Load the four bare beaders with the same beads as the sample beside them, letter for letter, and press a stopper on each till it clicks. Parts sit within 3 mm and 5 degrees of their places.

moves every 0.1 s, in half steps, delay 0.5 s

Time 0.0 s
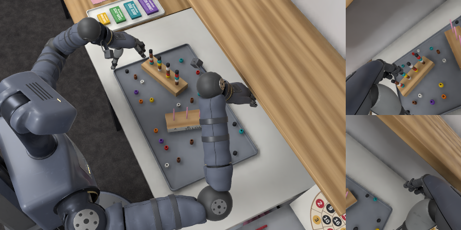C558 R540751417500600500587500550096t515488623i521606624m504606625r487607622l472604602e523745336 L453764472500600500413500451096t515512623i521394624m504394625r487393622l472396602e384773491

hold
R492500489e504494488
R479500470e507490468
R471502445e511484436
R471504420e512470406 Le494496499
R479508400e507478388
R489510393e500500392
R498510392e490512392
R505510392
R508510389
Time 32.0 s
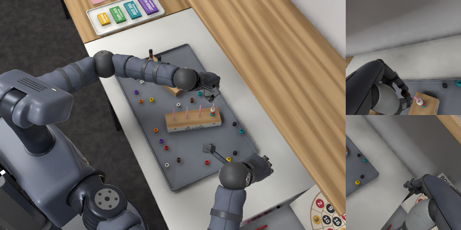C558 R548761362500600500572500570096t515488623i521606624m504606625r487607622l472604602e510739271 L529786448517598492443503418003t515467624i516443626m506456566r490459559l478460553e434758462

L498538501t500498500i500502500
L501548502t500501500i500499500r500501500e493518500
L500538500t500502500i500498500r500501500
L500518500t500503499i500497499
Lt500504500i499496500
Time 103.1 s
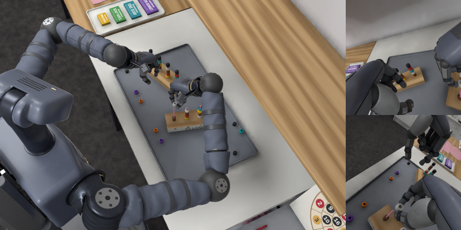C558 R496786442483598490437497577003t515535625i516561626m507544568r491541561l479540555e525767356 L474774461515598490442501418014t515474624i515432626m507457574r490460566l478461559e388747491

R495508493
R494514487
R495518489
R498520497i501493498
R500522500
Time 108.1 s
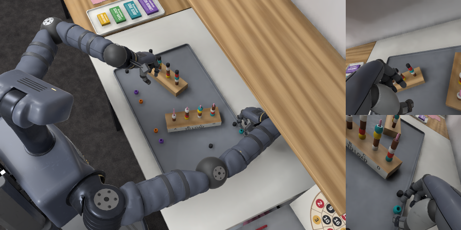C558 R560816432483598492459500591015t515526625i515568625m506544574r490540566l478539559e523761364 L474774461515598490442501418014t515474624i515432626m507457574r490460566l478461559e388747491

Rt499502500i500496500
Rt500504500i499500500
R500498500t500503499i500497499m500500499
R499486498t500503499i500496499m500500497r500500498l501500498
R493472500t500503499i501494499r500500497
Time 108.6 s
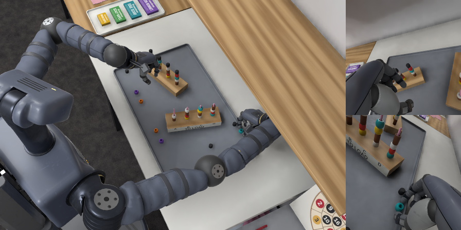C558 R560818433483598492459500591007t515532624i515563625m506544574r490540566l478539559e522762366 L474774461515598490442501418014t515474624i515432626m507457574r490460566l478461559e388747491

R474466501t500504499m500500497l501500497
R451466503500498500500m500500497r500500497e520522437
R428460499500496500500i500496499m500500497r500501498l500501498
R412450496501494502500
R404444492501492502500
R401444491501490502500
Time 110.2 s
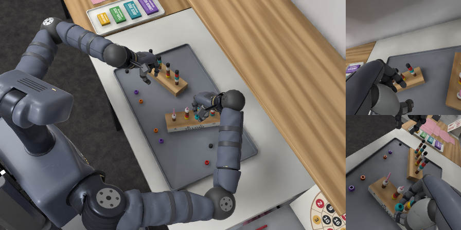C558 R511789433485598490447500585006t516532624i516562625m506544568r490541560l478540554e528766345 L474774461515598490442501418014t515474624i515432626m507457574r490460566l478461559e388747491

R500498500
hold
R500500500
R495506496
R491514491
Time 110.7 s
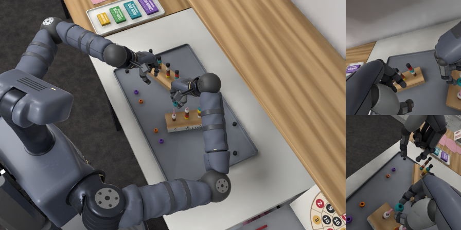C558 R496786442484598489444501583006t515532624i516562626m506544568r490542560l478540554e525766356 L474774461515598490442501418014t515474624i515432626m507457574r490460566l478461559e388747491

R491520491
R497520495
R500520500
R500522500
R500528500
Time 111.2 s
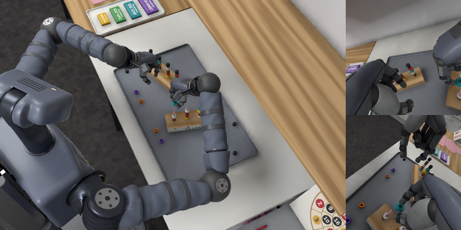C558 R495787442484598489444500583006t515532624i516562625m506544568r490542560l478540554e525767354 L474774461515598490442501418014t515474624i515432626m507457574r490460566l478461559e388747491

R500536500i500496499
R500540500t500502500i500498500
R500538500t500499500i500501500
R500528500t500498500i500502500
R500516500t500497500i500503500
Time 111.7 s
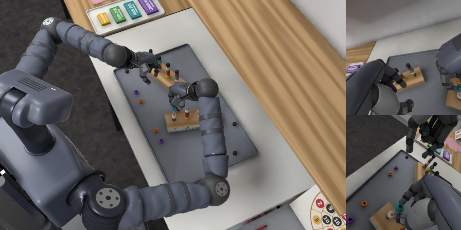C558 R495792441484598489444500583006t515532624i516562625m506544568r490542560l478540554e525770353 L474774461515598490442501418014t515474624i515432626m507457574r490460566l478461559e388747491

R500506500t500496500i500504500
Rt500494500i500505500m500500502r500500502l500500502
Rm500499503r500498503
Rm500499504r500498503
Ri499501500m500499503r500499503l500500502
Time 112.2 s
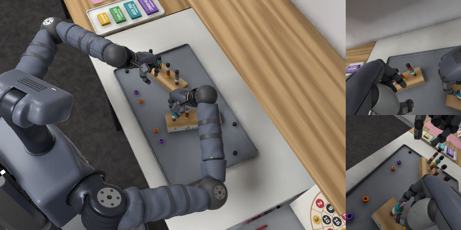C558 R495801441484598489444500583008t515531625i516564625m506544568r490542560l478540554e523774352 L474774461515598490442501418014t515474624i515432626m507457574r490460566l478461559e388747491

R499482498m500500502
R499460498t500501500i499499500m500501502r500500502l501499503
R504440495
R508428487r500500501
R523442470i500499500m500500501e518468480
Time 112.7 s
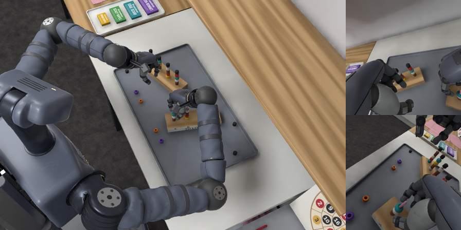C558 R495802441484598489444500583016t515525624i516569626m506543571r490540563l478540556e523774352 L474774461515598490442501418014t515474624i515432626m507457574r490460566l478461559e388747491

R539470451e518484453
R550504436e516500435
R554524428e511510422
R556538427e507512422
R554544431
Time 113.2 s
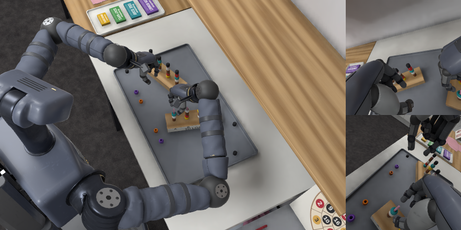C558 R496790440484598489444500583016t515525624i515569626m506544573r490540566l479539559e525769352 L474774461515598490442501418014t515474624i515432626m507457574r490460566l478461559e388747491

R552550432
R552552432
R551552433
R547550438
R538542449
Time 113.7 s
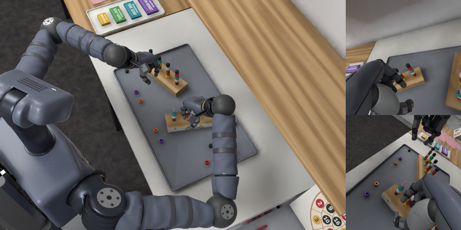C558 R510792421484598489444500583015t515526624i515568626m506543574r490540566l479539559e529769331 L474774461515598490442501418014t515474624i515432626m507457574r490460566l478461559e388747491

R528530463
R518516480
hold
hold
hold
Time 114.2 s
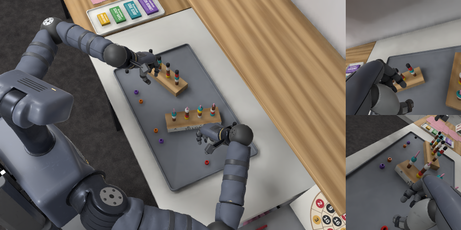C558 R523806404484598489444500583015t515526624i515568626m506543574r490540566l479539559e527772315 L474774461515598490442501418014t515474624i515432626m507457574r490460566l478461559e388747491

R496518498
R492534496
R494540495
R499536498t500504500i500495500
R500526500502500499500t500505500i500494500
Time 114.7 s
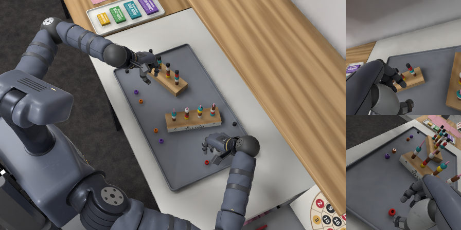C558 R526809400484598489444500583015t515526624i515568626m506543574r490540566l479539559e526772313 L474774461515598490442501418014t515474624i515432626m507457574r490460566l478461559e388747491

R500514500t500505500i500494500
R500506500t500505500i501493500
Rt500504500i501494500
Rt500505500i501493500
Rt500502499i500498499
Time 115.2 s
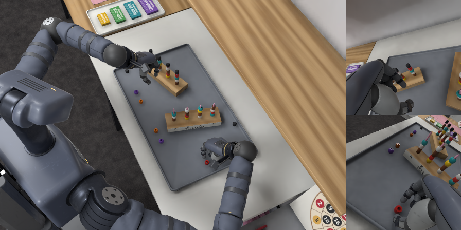C558 R525818399484598489444500583011t515528624i515565626m506543574r490540566l479539559e525775312 L474774461515598490442501418014t515474624i515432626m507457574r490460566l478461559e388747491

R498498501t501506498i501494498m500500499r500500499l500500499
R498486501t500507497i501493497m500500497r500500497l500500497
R497470502t500507498e507486503
R485454520t500506499i501494498m500500497r500500497e510484515
R471444542t501505499i501495499m500500497r500500497l500501498e512488535
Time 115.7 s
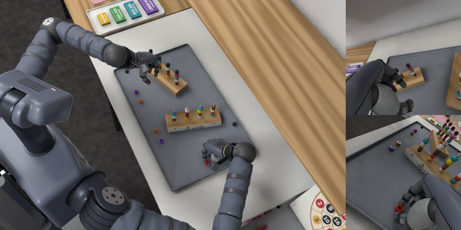C558 R525818399485598490444500583005t515531625i516559626m506544574r490540566l479539559e525775312 L474774461515598490442501418014t515474624i515432626m507457574r490460566l478461559e388747491

R459438560501498502500m500500497r500501498
R453438569
R449440574501500502500
R448442575
R448446575503500500500
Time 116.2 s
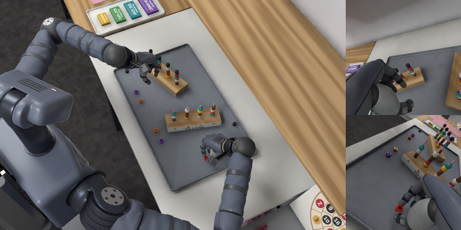C558 R523811402485598490444500583004t515532624i516558625m506544571r490540563l479539556e526773313 L474774461515598490442501418014t515474624i515432626m507457574r490460566l478461559e388747491

R446450577504500502500
R445456578
R448464575e491480577
R457476561
R469488543
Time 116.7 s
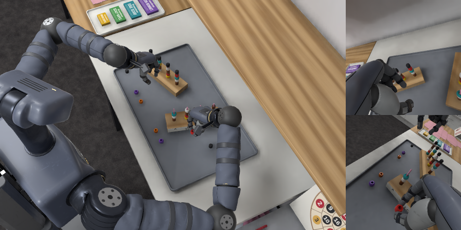C558 R509794424484598491443498582004t515532624i516558626m506544568r490541561l478540555e528770335 L474774461515598490442501418014t515474624i515432626m507457574r490460566l478461559e388747491

R484496523
hold
R500500500503500500500
hold
hold
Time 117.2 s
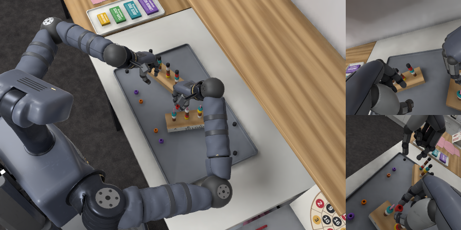C558 R497786440483598491443497582004t515532624i516558626m506544568r490541561l478540555e526767351 L474774461515598490442501418014t515474624i515432626m507457574r490460566l478461559e388747491

R494508495
R488516494
R491520494
R498520497
R500522500
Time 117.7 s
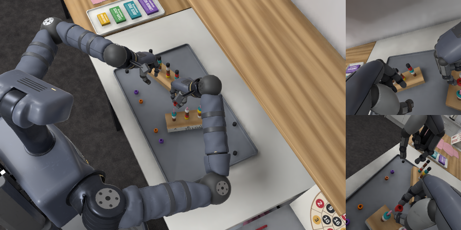C558 R496786442483598493443496582004t515532624i516558626m506544568r490541561l478540555e525767354 L474774461515598490442501418014t515474624i515432626m507457574r490460566l478461559e388747491

R500524500t500504499i500496499
R500530500t500501500i500499500
R500534500t500499500i500501500
R500526500t500498500i500502500
R500514500t500497500i500503500
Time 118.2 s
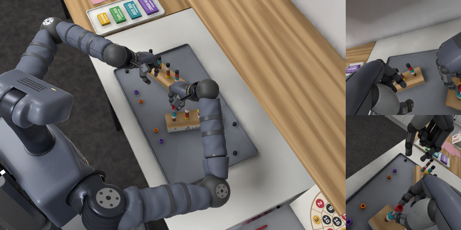C558 R494791441483598493443496582004t515532624i516558626m506544568r490541561l478540555e525770352 L474774461515598490442501418014t515474624i515432626m507457574r490460566l478461559e388747491

Rt500496500i499504500
Rt500495500i499508500m500500502r500500502l500500502
Rt500498500i499506499m500499503l501499503
Rm500499504r500499503
Rr500500502l500499503
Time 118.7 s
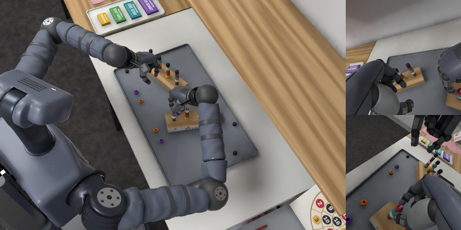C558 R494797441483598493443496582007t515530625i516560626m506544568r490541561l478540555e524773351 L474774461515598490442501418014t515474624i515432626m507457574r490460566l478461559e388747491

R500496500m500500502r500500502
R502474499m500501502r500500502l500500501
R505452497
R522448487500496500500
R544462476497494500500
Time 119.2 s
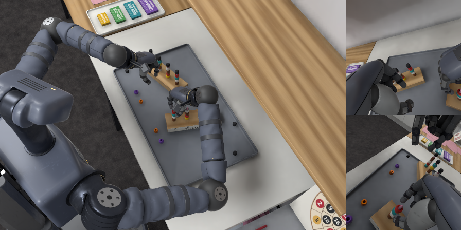C558 R494798441483598493443496582014t515526625i515567625m507543572r490540564l479539558e524773351 L474774461515598490442501418014t515474624i515432626m507457574r490460566l478461559e388747491

R568492465497492500500
R584518456500490500500
R591536451499488498500e510498462
R589540453499486498500
R586544455497486500500
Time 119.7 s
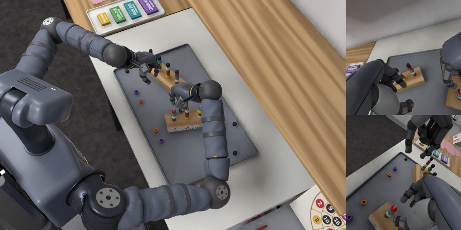C558 R499788439483598491442497581014t515526625i515568625m507544574r490540566l479539559e526768351 L474774461516598490442501418014t515474624i515432626m507457574r490460566l478461559e388747491

R584548456497488500500
R586546455499488498500
R587544454499488498500
R587538454498488497500
R582532457498490497500
